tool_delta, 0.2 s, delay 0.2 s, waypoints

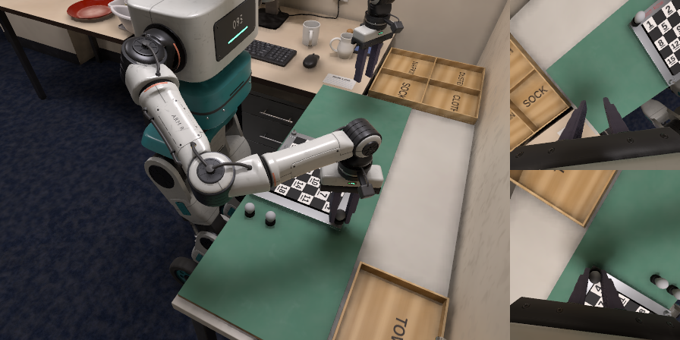R 205 732 543, 0 100 0, -100 0 7, 26. L 349 641 1041, 0 100 0, -83 0 -55, 40. Base. Camera 788, 0 72 69, 100 1 0

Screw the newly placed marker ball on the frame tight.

R500500500500500569496 L500500500500500499500 B500500500
